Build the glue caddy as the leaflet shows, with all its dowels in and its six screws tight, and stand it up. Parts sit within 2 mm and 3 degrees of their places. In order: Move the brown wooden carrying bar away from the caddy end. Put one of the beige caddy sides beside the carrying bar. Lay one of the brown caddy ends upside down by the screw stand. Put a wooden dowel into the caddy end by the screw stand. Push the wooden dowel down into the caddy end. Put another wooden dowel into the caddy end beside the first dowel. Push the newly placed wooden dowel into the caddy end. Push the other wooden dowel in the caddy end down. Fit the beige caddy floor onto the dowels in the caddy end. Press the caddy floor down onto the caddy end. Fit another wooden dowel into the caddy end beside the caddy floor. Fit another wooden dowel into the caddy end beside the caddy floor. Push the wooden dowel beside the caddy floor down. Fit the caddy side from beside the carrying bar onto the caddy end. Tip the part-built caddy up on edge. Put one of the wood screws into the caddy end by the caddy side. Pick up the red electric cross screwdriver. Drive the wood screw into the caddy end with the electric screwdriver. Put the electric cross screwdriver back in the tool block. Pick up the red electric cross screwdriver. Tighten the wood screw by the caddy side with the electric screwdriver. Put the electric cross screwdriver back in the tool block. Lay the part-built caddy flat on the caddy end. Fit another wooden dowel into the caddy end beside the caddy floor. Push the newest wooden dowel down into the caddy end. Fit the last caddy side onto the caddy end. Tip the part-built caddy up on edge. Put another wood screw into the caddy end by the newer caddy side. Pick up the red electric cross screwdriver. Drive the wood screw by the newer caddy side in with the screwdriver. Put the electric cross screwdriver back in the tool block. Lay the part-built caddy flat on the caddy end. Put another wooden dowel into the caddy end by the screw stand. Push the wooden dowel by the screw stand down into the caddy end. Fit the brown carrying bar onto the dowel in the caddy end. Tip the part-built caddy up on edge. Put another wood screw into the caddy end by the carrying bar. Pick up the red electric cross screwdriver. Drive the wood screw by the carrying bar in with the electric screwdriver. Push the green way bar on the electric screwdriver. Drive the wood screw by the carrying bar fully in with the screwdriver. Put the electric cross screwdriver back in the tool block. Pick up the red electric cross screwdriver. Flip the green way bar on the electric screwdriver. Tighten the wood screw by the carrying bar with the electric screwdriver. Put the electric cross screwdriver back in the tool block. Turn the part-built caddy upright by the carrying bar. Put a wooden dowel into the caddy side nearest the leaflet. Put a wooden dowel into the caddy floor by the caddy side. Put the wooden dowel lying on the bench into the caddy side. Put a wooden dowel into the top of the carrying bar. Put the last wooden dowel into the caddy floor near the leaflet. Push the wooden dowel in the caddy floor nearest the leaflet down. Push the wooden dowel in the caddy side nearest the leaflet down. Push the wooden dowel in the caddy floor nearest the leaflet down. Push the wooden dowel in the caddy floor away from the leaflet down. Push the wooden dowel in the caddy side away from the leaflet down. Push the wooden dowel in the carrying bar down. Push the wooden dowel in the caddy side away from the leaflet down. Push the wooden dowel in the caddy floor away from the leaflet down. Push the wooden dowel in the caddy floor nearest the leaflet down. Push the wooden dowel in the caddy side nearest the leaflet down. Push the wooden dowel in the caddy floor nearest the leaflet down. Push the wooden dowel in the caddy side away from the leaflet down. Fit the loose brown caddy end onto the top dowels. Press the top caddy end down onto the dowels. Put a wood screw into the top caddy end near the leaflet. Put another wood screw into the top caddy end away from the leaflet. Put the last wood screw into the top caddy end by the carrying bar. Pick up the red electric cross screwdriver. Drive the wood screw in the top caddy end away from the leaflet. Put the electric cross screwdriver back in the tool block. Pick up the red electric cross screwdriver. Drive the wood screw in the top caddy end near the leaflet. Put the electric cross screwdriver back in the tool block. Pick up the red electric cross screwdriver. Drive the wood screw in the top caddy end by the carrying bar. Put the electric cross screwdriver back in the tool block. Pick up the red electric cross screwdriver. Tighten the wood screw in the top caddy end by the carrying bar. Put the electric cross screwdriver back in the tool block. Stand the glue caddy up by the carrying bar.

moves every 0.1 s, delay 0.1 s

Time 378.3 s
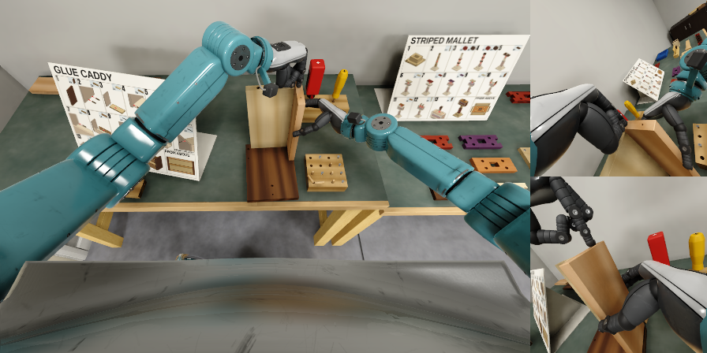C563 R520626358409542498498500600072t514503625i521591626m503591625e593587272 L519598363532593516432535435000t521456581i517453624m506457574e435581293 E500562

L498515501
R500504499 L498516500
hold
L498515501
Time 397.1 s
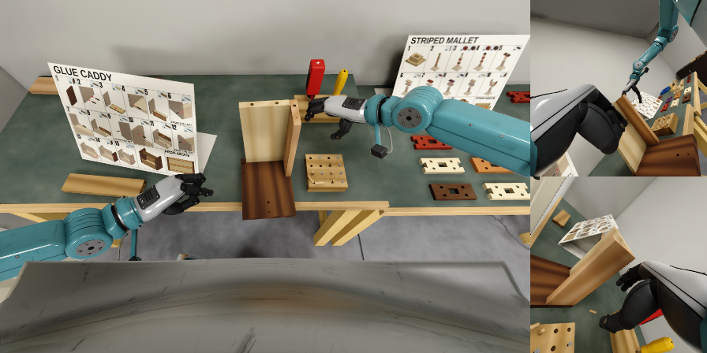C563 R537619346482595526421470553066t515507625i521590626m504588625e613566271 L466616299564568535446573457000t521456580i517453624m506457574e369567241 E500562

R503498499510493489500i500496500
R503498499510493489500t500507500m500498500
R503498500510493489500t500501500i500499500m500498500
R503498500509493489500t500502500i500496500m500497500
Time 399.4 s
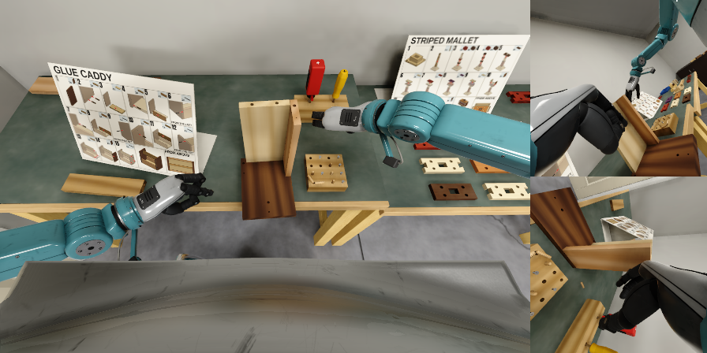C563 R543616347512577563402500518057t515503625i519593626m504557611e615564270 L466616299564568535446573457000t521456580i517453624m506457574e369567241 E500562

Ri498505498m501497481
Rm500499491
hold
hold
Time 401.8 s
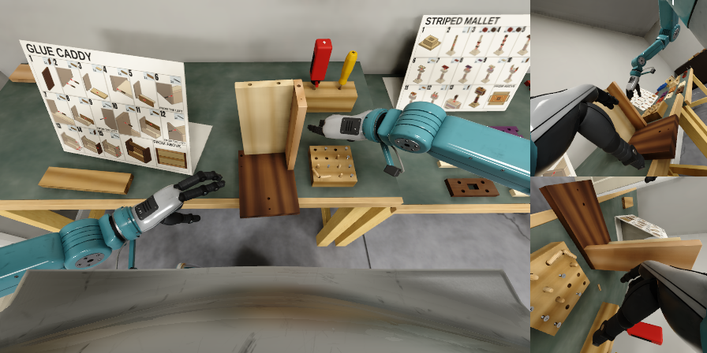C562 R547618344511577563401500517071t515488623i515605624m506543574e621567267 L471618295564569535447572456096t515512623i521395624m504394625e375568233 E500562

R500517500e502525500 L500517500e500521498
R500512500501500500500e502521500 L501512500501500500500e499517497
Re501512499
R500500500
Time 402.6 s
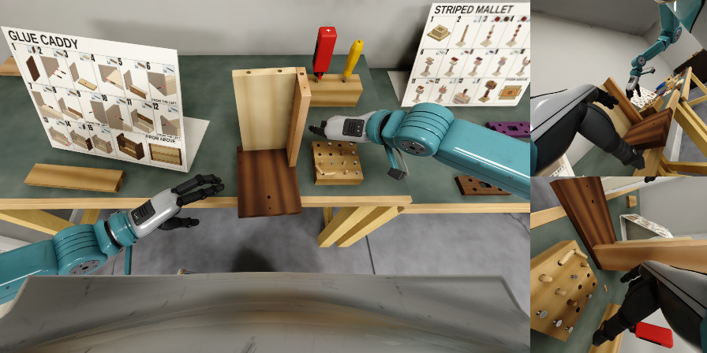C562 R545615343511577563401500517071t515488623i515605624m506543574e619568266 L469615294564568536447573457096t515512623i521395624m504394625e372568232 E500562

hold
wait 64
Rt500507501i500491502 L500503499502500497500t500498501i500501501m500502500
Rt500513501i500485502 L501508498505500494500t500494502i500503501m500503500
Rt500515501i500484501 L502513497507500492500i500505501m500505500
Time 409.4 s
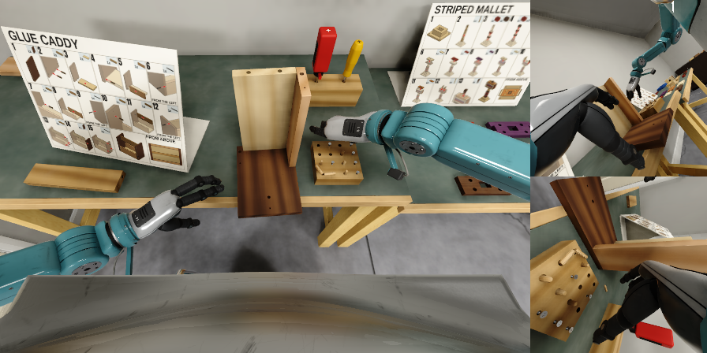C562 R545615343511577563401500517060t515495624i515597625m506543574e619568266 L469616294567564538450576459096t515510624i521396625m504395625e373570232 E500562

Rt500512500i500488500 L502517496509500490500i500507501m500507500
Rt500512500i500488500 L502519495510500488500t500496500m500505500
Rt500513500i500488500 L503518495510501488500t500494500i500504500m500506500
Rt500513500i500488500 L504518495509501488500t500492500i500503500m500505500
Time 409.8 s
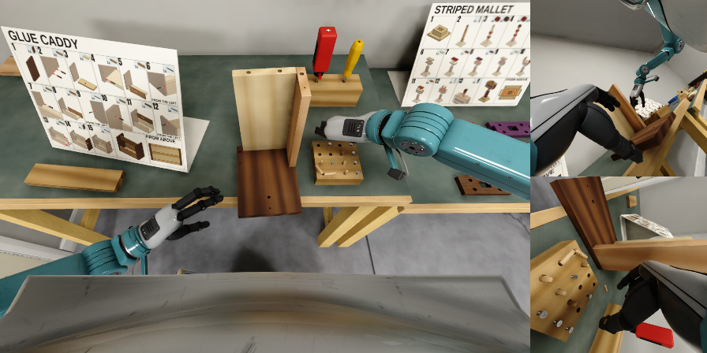C562 R545615343511577563401500517035t515511624i515580625m506543574e619568266 L470623292576546545464589471085t515503625i521404626m504402625e380580231 E500562

Rt500510500i500488500 L505518495509501488500t500496500i500505500m500507500
Rt500509500i500488500 L505518496510500489500t500493500i500509500
Rt500509500i500488500 L504518496510500489500i500510500m500507500
Rt500510500i500494500 L504517497510501488500t500491500i500509500m500510500
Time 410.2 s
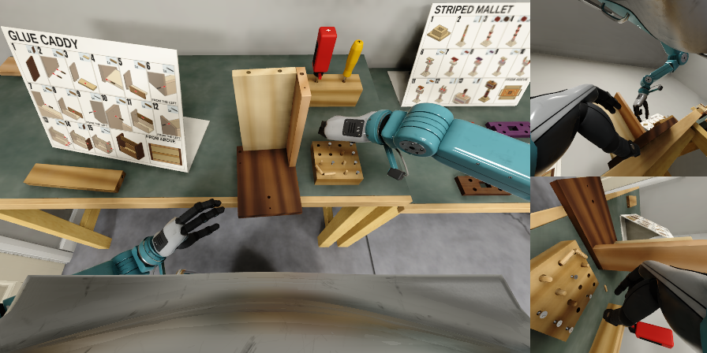C562 R545615343511577563401500517018t515522625i515567626m506543574e619568266 L472629291582528550478596483071t515497625i521411626m504409625e388589232 E500562

Rt500502500 L506516498509501489500t500497500i500501500m500502500
Rt501512497i502486496m500500498 L510514501506500492500t501480498i500511499m500507499
Rt500502500i500498500m500501500 L513511504504500496500t500499500i500503500m500504500
Rt500503500 L514507506502500498500t500499500m500505500
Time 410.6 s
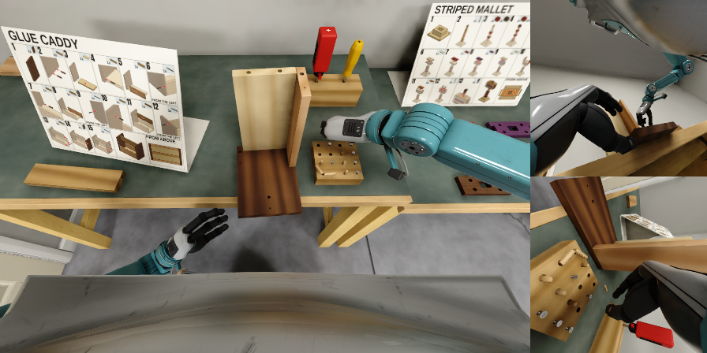C562 R545615343511577563401500517001t516533623i516555624m506543573e619568266 L476635291586509551493600495047t516482624i521422625m504418625e404601236 E500562

Rt500509497i501493497m500500499 L513505508
Rt500500501i500502500m500499500 L510503506
Rt500499501 L506501504
Ri499507502m500500501 L503501502
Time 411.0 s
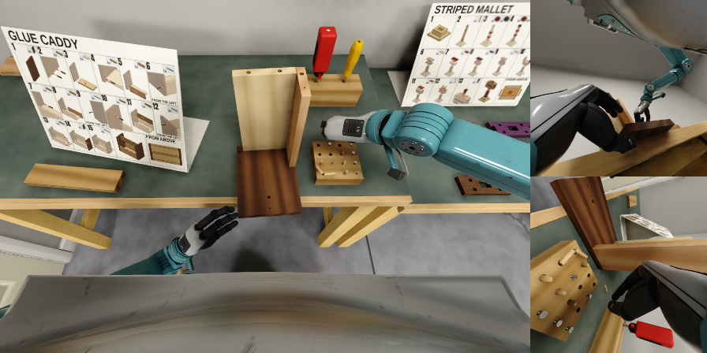C562 R545615343511577563401500517002t515534624i516558624m506543574e619568266 L481637293586508551493600496052t515487625i521420626m504420625e408603239 E500562

hold
L500500500
hold
L500500500t500499500i500501500
L502500502t500497499i500503499m500501499
L504500504t500499500m500502500
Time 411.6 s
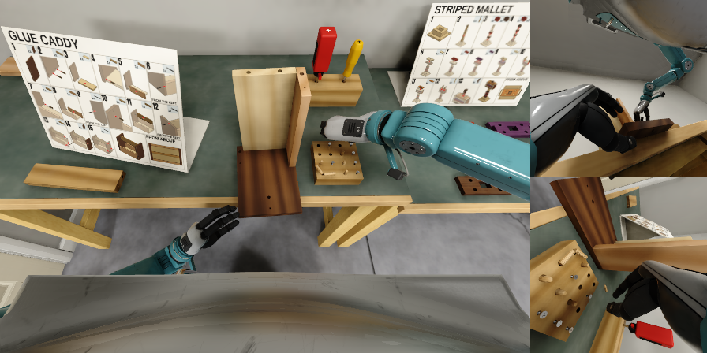C562 R545615343511577563401500517004t515533624i516560625m506544574e619568266 L481637293586508551493600496051t515486625i521420626m504420625e409603239 E500562

L506501505t500496499i500504499m500502500
L509501506t501487498i500508499m500505499
L510501506t500499500i500500501m500500501
L510501506t500492499i500505500m500504500
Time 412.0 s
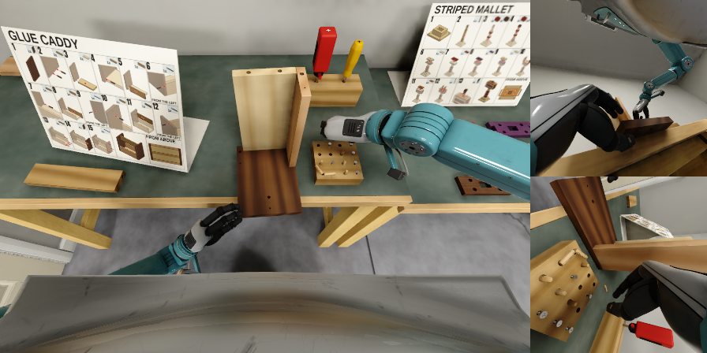C562 R545615343511577563401500517004t515533624i516560625m506544574e619568266 L484637295586508551493600496042t516481624i521426625m504423625e411604240 E500562

L510501507t499503501i500499501m500501501
L510501507t500497500i500503500m500501500
L509501506t500503501i500499500m500501500
L506502504t500501500m500501500
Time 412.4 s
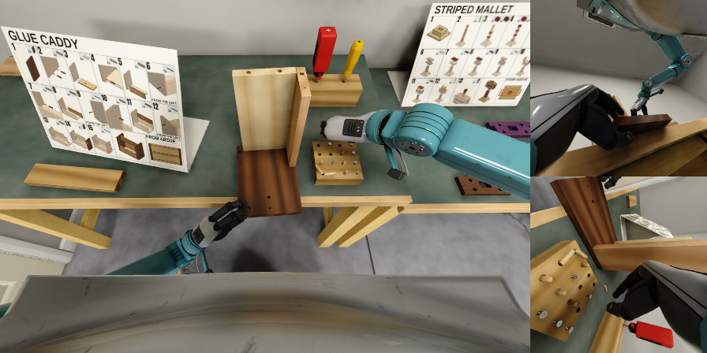C562 R545615343511577563401500517004t515533624i516560625m506544574e619568266 L488638298586508551493600496037t515478624i521427625m504425625e415605242 E500562

L504501503t500502500m500502500
L503501502
hold
hold
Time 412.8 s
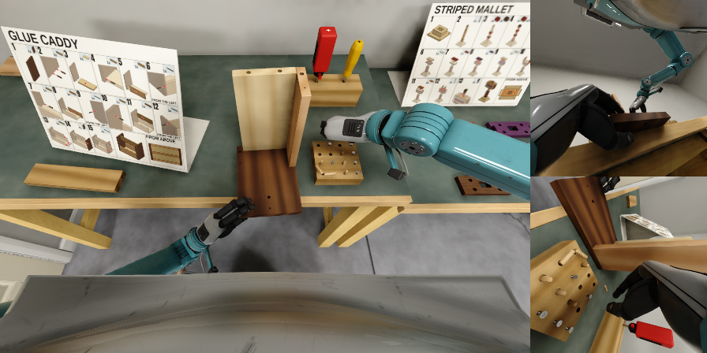C562 R545615343511577563401500517004t515533624i516560625m506544574e619568266 L490638300586508551493600496038t515479624i521427625m504427625e417605244 E500562

hold
Lt500496500i500504500m500505500
hold
Lt500496500i500504500m500505500
Lt500496500i500504500m500505500
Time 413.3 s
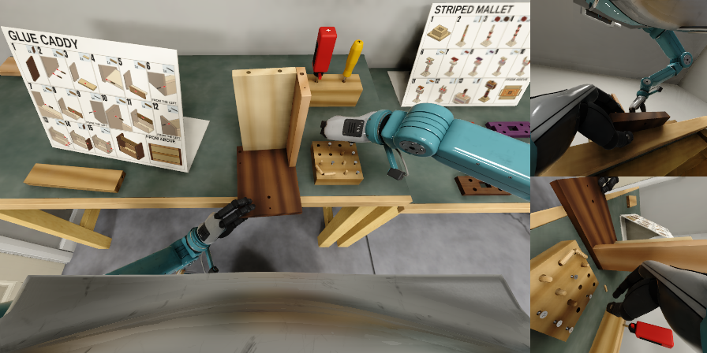C562 R545615343511577563401500517004t515533624i516560625m506544574e619568266 L490638300586508551493600496030t515476624i521431625m504432625e417605244 E500562

Li500504500m500505500
Lt500497500i500504500m500505500
Lt500496500i500504500m500505500
Li500504500m500505500
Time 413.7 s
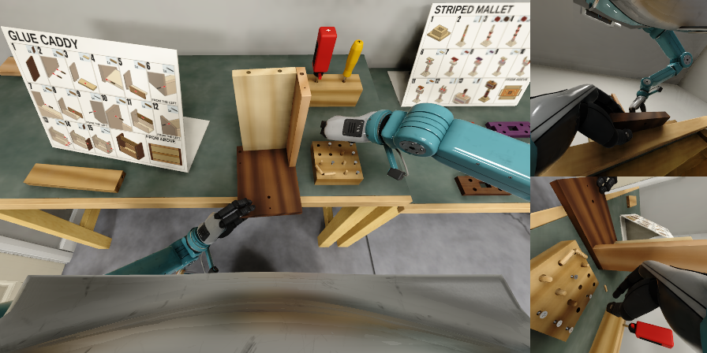C562 R545615343511577563401500517004t515533624i516560625m506544574e619568266 L490638300586508551493600496022t515473624i521435625m504437626e417605244 E500562

Lt500496500i500505500m500500499
Lt500496500i500505500m500499499
Lt500496500i500499500
Lt500493498i500506498m500503499
Lt502476491i499518493m500509497
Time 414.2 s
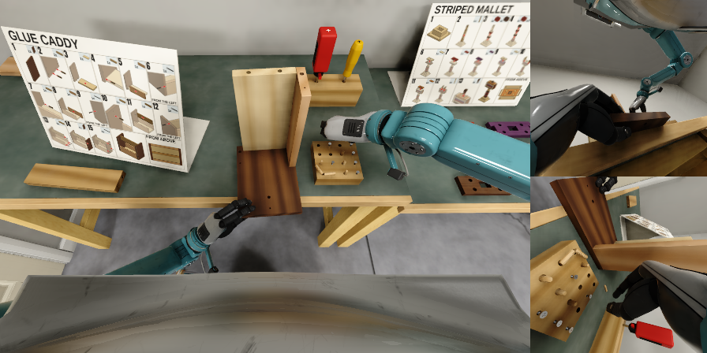C562 R545615343511577563401500517004t515533624i516560625m506544574e619568266 L490638300586508551493600496014t516467624i521438626m504437625e417605244 E500562

Lt505462479i498529486m500515493
Lt506458475i498532483m501516492
Lt506458475m501516492
Lm501516493
Li498532483
hold
L500498500499500500500
L500495499497500500500
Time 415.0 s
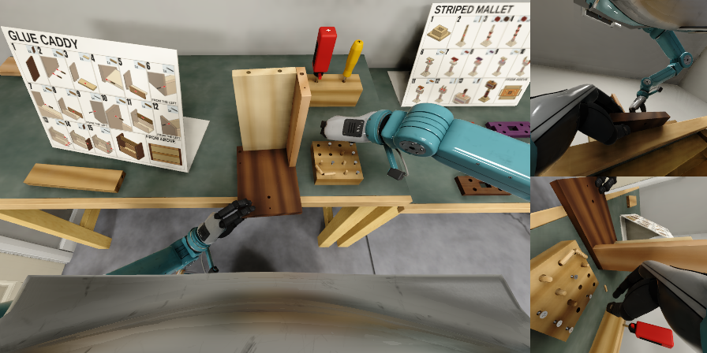C562 R545615343511577563401500517004t515533624i516560625m506544574e619568266 L490638300586508551493600496011t516466624i521440625m504439625e417605244 E500562

L500491500496500500500
L499489500495500500500
L499487501493500500500
L498484501491500499500
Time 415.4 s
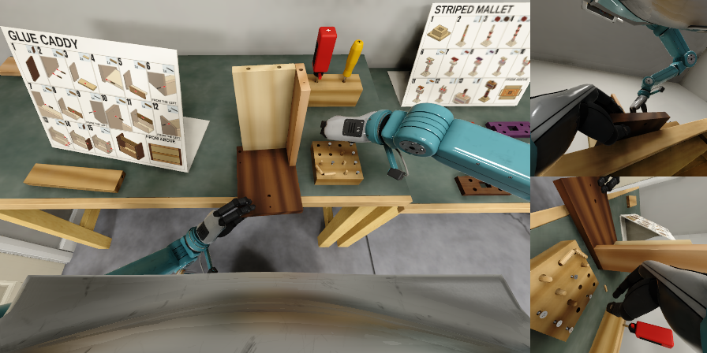C562 R545615343511577563401500517004t515533624i516560625m506544574e619568266 L490635300586512550493599489011t516467624i521441625m504440625e411604240 E500562

L498481503489500499500
L499478505487500499500
L499476506486500499500
L499476507486500499500
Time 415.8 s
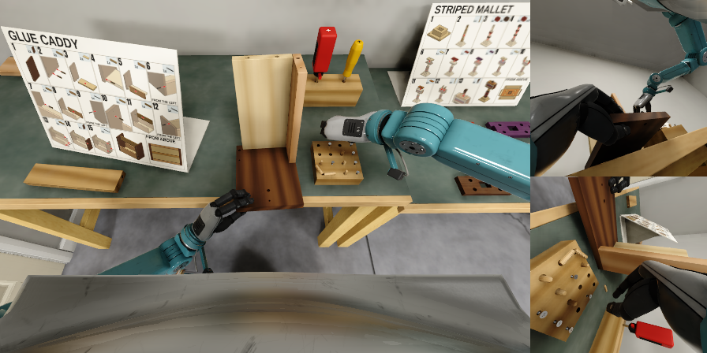C562 R545615343511577563401500517004t515533624i516560625m506544574e619568266 L490628301586518548494596474011t516467624i521441625m504440625e405601237 E500562

L499477508486500499500
L498478509487500499500
L498478511487500499500
L499478512486500498500
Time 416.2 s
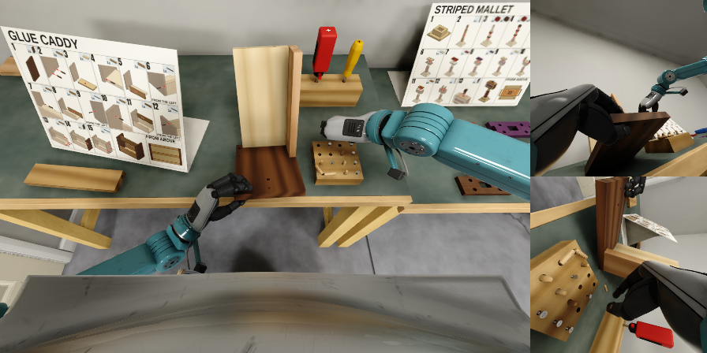C562 R545615343511577563401500517004t515533624i516560625m506544574e619568266 L490618304586527544495589455011t515467624i521440625m504440625e398597235 E500562

L499480513486500499500
L499481515486500499500
L498482517486500499500
L498484518486500499500
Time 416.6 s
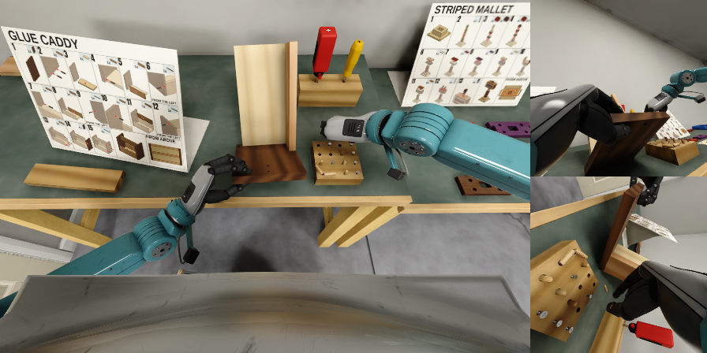C562 R545615343511577563401500517004t515533624i516560625m506544574e619568266 L489609311587534536497576435011t516466624i521440625m504440625e394594235 E500562

L499486518487500499500
L500488517488500499500
L500490515489500499500
L500492513490500500500
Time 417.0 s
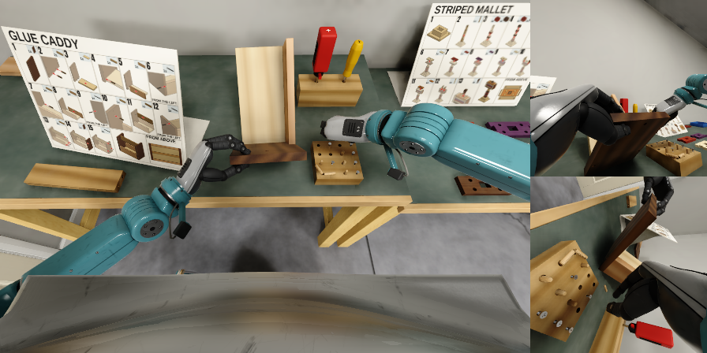C562 R545615344511577563401500517004t515533624i516560625m506544574e619568266 L489602318587539529498562422011t516466624i521440625m505440625e396596236 E500562

L500494510493500500500
L500496508495500500500
L500498505497500500500
L500500502
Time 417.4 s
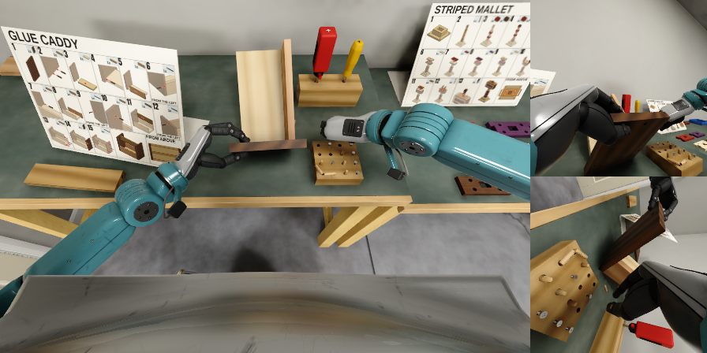C562 R545615343511577563401500517004t515533624i516560625m506544574e619568266 L489600322588541525498555416011t516466624i521440625m505440625e399597236 E500562

hold
hold
L500499503498500500500
L499497506496500500500
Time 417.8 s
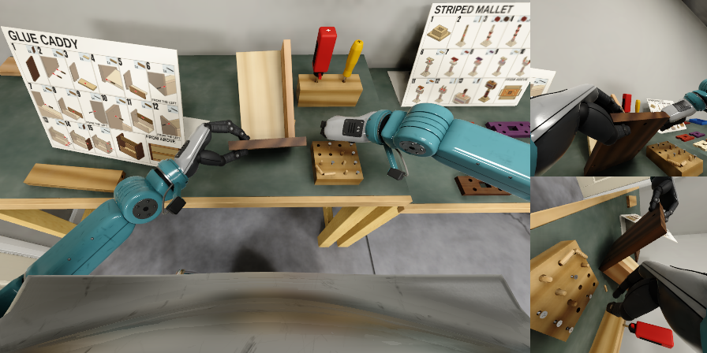C562 R545615343511577563401500517004t515533624i516560625m506544574e619568266 L489599322588542524498553416011t516466624i521440625m505440625e399598236 E500562

L499495509494500500500e509506503
L498494512491500499500e512507506
L498493515489500499500
L498493517489500500500
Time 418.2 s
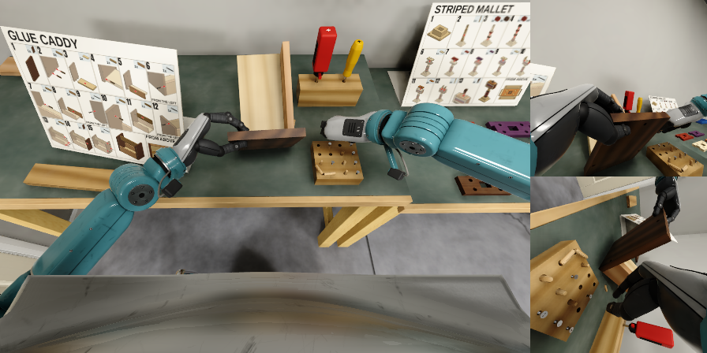C562 R545615343511577563401500517004t515533624i516560625m506544574e619568266 L488596327588543519499542409011t516466624i521440625m505440625e404600239 E500562

L498494518489500500500
L499495519488500499500
L499497520488500499500
L498498520488500499500
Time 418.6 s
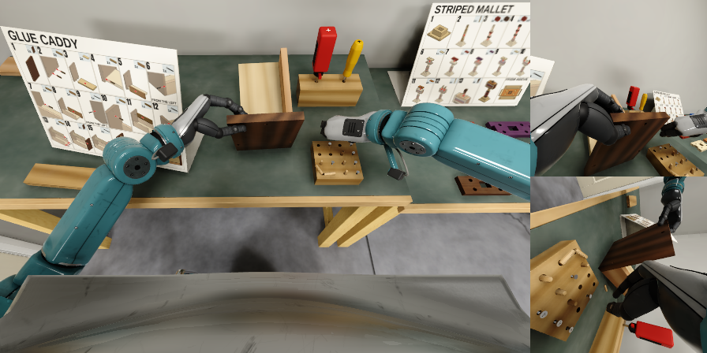C562 R545615343511577563401500517004t515533624i516560625m506544574e619568266 L488594335589545511499526403011t516466624i521440625m505440625e408601248 E500562

L498499518489500500500
L499499516490500500500
L499500515491500500500
L499501514492500500500
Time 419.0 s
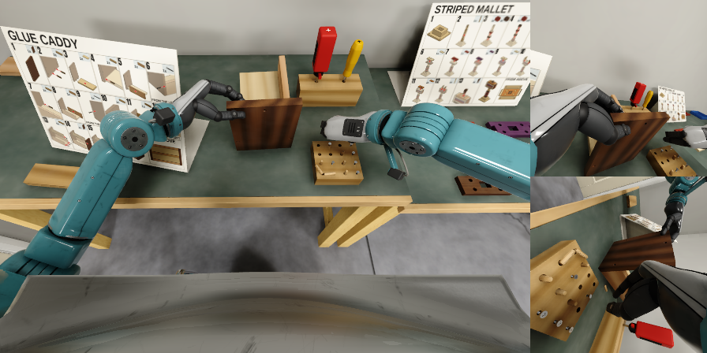C562 R545615343511577563401500517004t515533624i516560625m506544574e619568266 L487592342589545505499512401011t516466624i521440625m505440625e410599257 E500562

L499501511492500500500
L499502509493501499500
L499502508495501499500
L499502507496500500500
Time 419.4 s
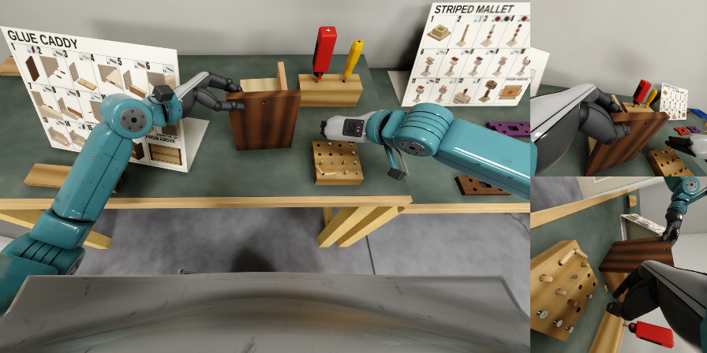C562 R545615343511577563401500517004t515533624i516560625m506544574e619568266 L487592347590545500499502400011t516466624i521440625m505440625e410597263 E500562

L499502506496500501500
L500502505496500500500
L500502504497500500500
L500501504498500500500
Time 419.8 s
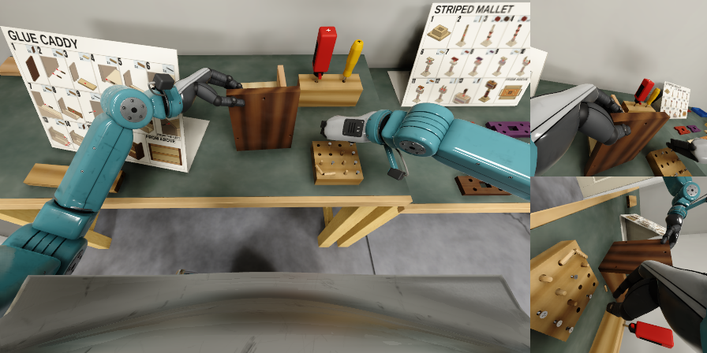C562 R545615343511577563401500517004t515533624i516560625m506544574e619568266 L487592349589545498499497400011t516466624i521440625m505440625e411597265 E500562

L500502505
L500502504499500500500t506456474i498530484
hold
hold
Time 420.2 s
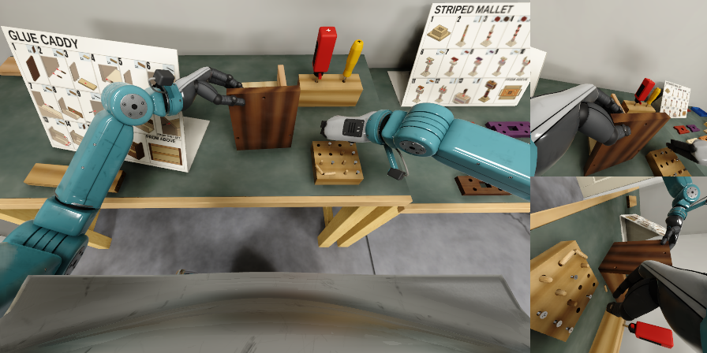C562 R545615343511577563401500517004t515533624i516560625m506544574e619568266 L487592350590544497499495400011t516467624i521441625m505440624e412596267 E500562

R500503501
R500505501t500499500
R500509500
R500511499
R500512499
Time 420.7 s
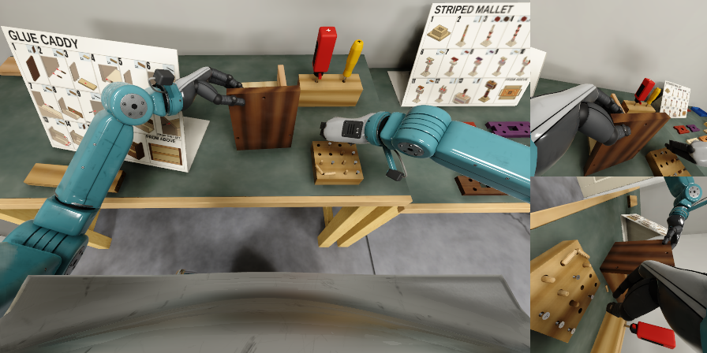C562 R545617344511577563401500517004t515532624i516560625m506544574e619569266 L487592350590544497499496400011t516467624i521441625m505440624e412596267 E500562

R500511501i500502500
R501512501
R501511500
R501509500
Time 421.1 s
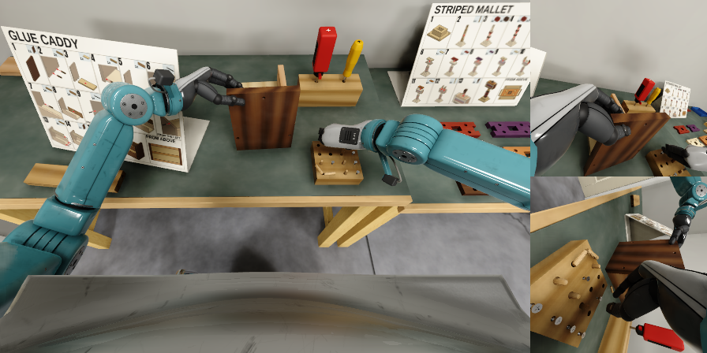C562 R545622343511577563401500517005t515532624i516561625m506544574e618571265 L487592350590544497499496400011t516467624i521441625m505440624e412596267 E500562

R501507500
R500506500
R499504500
hold
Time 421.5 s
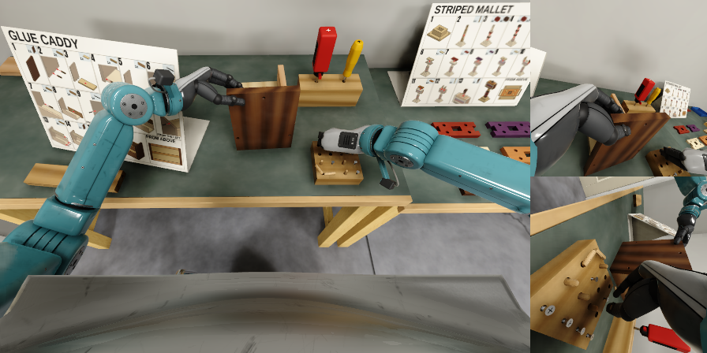C562 R546625343511577563401500517005t515532624i516562625m506544574e617572265 L487592350590544497499496400011t516467624i521441625m505440624e412596267 E500562

R500501501
hold
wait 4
R501502500
R501503501
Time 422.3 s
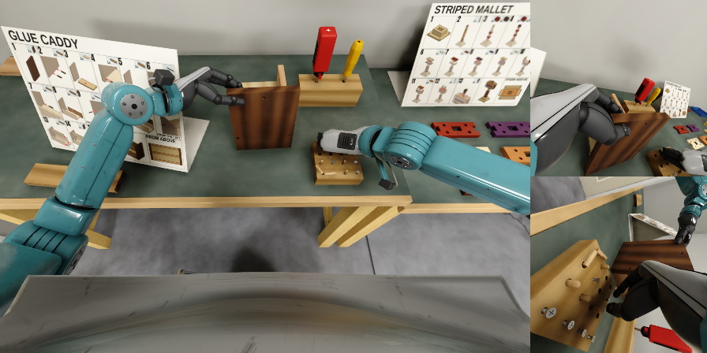C562 R545626343511577563401500517005t515532624i516562625m506544574e617573265 L487592350590544497499496400011t516467624i521441625m505440624e412596267 E500562

R501504501
R500504501
R500505501
R500504501
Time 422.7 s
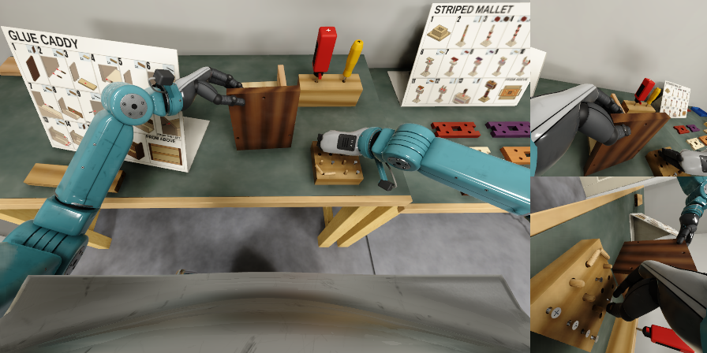C562 R546627343511577563401500517005t515532624i516562625m506544574e617573265 L487592350590544497499496400011t516467624i521441625m505440624e412596267 E500562

R501503501
R501503501
R500504501
hold
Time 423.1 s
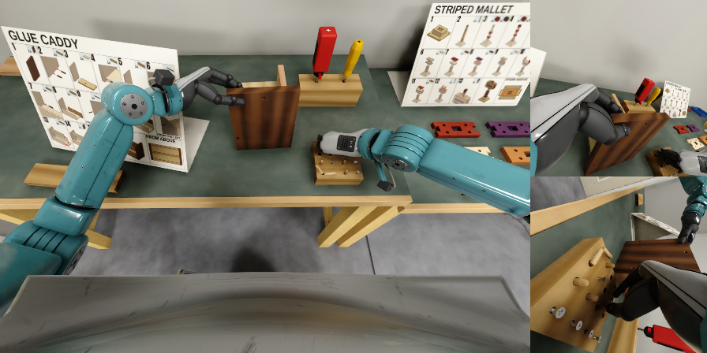C562 R546628344511576564401500517005t515532624i516562625m506544574e617573265 L487592350590544497499496400011t516467624i521441625m505440624e412596267 E500562

R500504501i499500501
hold
Ri499501501
hold
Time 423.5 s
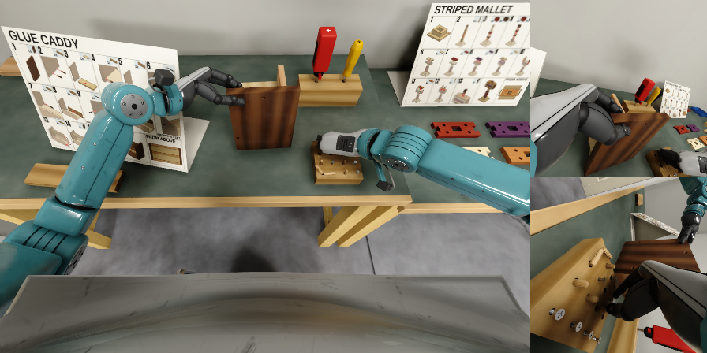C562 R545628344511576564401500517005t515532624i515560625m506544574e616574265 L487592350590544497499496400011t516467624i521441625m505440624e412596267 E500562

Rt501500500
R501504501499501500500i499503500
Lt506456474i498529485
Ri499503500
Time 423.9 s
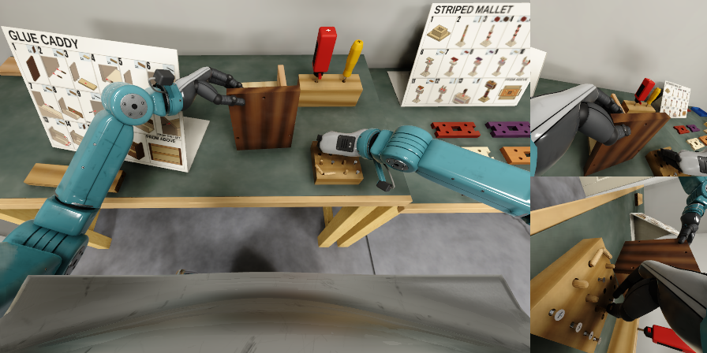C562 R546628344511576564402499518005t515532624i515561625m506544574e616574265 L487592350590544497499496400011t516467624i521441625m505440624e412596267 E500562

Ri499503501
hold
Ri499503501
R501505501
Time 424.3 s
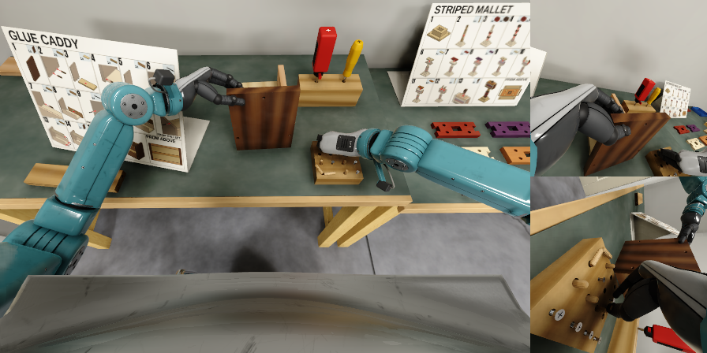C562 R546628344511576564402499518005t515532624i515561625m506544574e616574265 L487592350590544497499495400011t516467624i522441625m505440624e412596267 E500562

hold
Ri499503500
R501505500
Rt502499500i499504500
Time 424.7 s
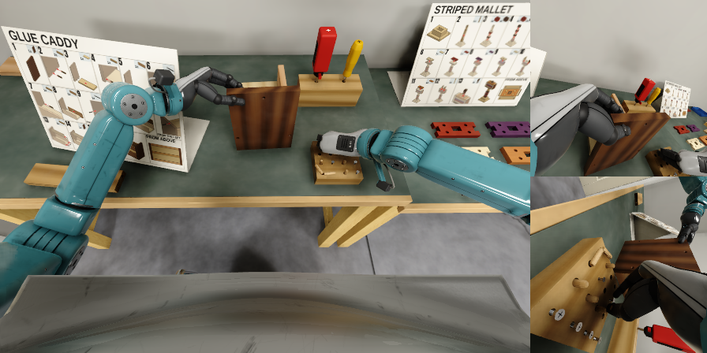C562 R546628344511576564402499518005t515532624i515562625m506544574e616574265 L487592350590544497499495400011t516467624i522441625m505440624e412596267 E500562

hold
Ri499503501
hold
R501504500t501504499i500497499m500500498
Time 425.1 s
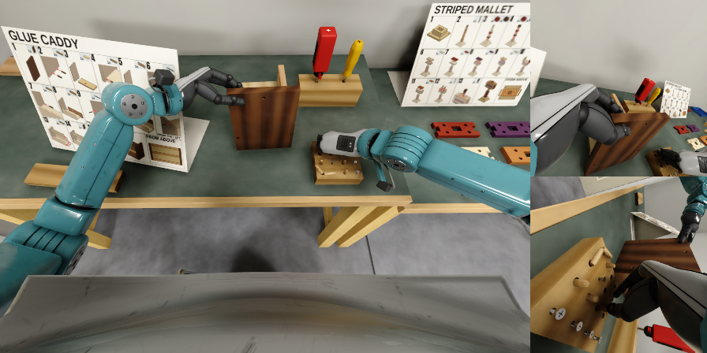C562 R546628344511576564402499518005t515532624i515562625m506544574e616574265 L487592350590544497499495400011t516467624i522441625m505440624e412596267 E500562

Rt501506499i501495499m500500497
Rt501506499m500500497 L500502502
R501504500i501495499m500500497
Rm500500497
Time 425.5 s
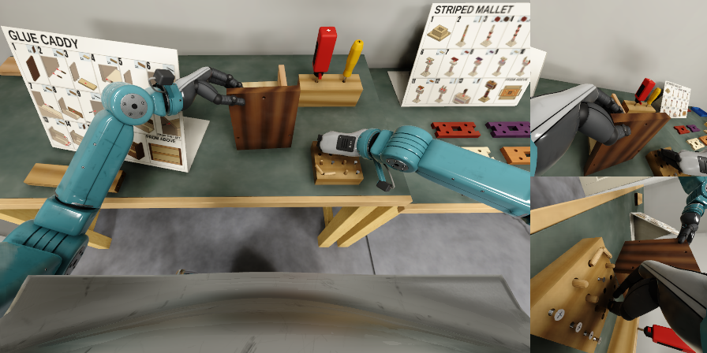C562 R546628344511576564402499518000t515537623i516560625m506544571e616574264 L487592350590544497499495400011t516467624i522441625m505440624e412596267 E500562

Rm500500497
Rt500503500m500500497
Ri501496499m500500497
Rt501503499m500500497
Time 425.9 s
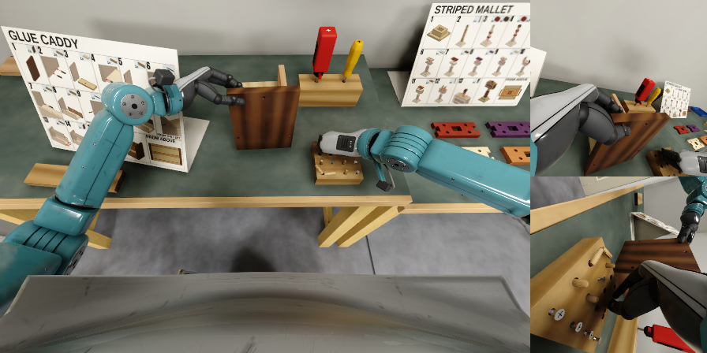C562 R546628344511576564402499518000t515537624i516559625m506544567e616574264 L487592350590544497499495400011t516467624i522441625m505440624e412596267 E500562

Rt501504499i501495499m500500497
hold
hold
hold
